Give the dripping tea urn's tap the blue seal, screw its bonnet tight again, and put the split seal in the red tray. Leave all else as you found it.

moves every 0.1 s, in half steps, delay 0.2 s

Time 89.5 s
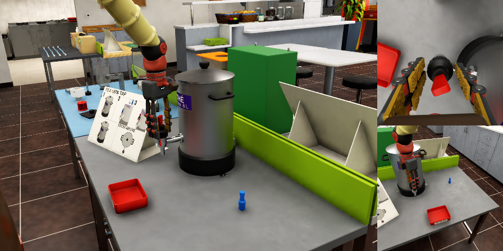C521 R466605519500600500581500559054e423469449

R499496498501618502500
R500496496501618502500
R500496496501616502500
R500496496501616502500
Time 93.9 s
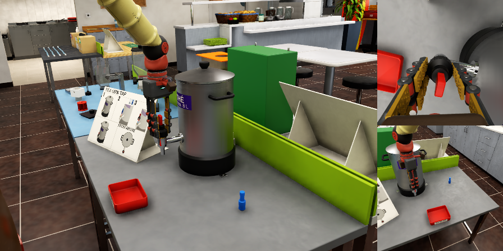C521 R467605519499600499565502576042e423471448

R498496497501490497500
hold
R500496496
hold
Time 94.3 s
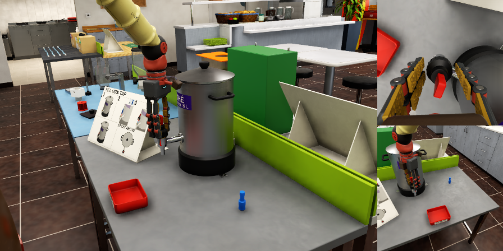C521 R466605520500600500550500587054e422470448

hold
hold
R499496498500546500500
R499496498501592502500
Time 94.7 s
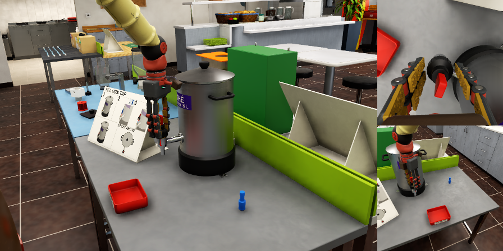C521 R467605519500600500550500586054e422470448

R500496496501616502500
R500496496501618502500
R500494496501618502500
R499496498501616502500
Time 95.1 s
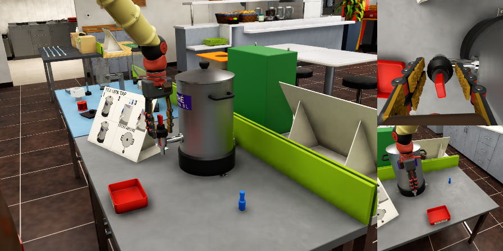C521 R466605519500600500595500531054e422470448

R501496497501616502500
R499496498500616500500
R501494497502618499500
R498496497503618501500
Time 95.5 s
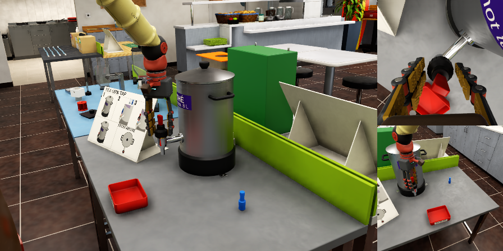C521 R467605519500600500587500450054e423471448

R500496496501616502500
R500496496501616502500
R501496497501616502500
R498496497503618501500
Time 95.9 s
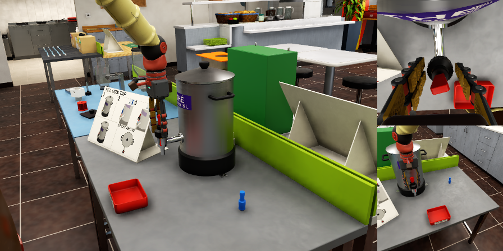C521 R467605519500600500521500402054e422471448

R498496497501618502500
R498496497501616502500
R501496497501616502500
R501496497503616501500
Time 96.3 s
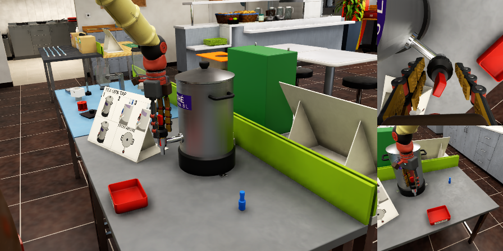C521 R466605519500600500442500419054e422471448

R499496498503618501500
R498496497501612502460
R499496498500586500460
R501498497500556500460
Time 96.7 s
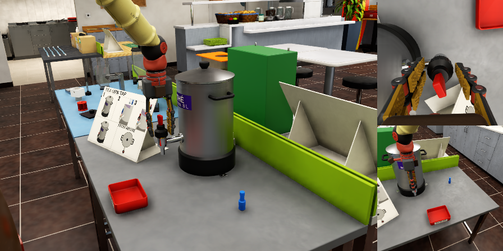C521 R466605519500600500401500488054e422471448

R498498497500528500500
R500496496500510500460
R501494497500500500460
R501494497500492500490
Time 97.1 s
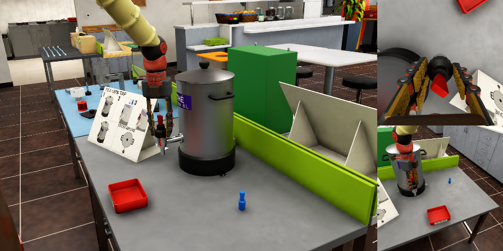C521 R466606519500600500401500515042e422471448

R498494497502454499490
R498494497502410499490
R499494498499386498500
R501494497499382498500
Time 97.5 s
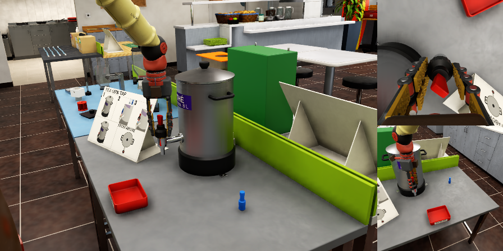C521 R466605519500600500401500483042e422471448

R501496497499384498500
R501496497499384498500
R499496498501382497500
R499496498501382497500
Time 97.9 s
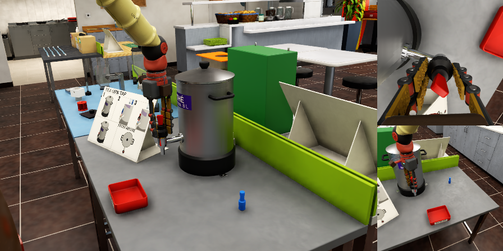C521 R466605519499600500446499416042e423471448

R499496498501382497500
R501496497501384497500
R501496497501384497500
R501496497501382497500
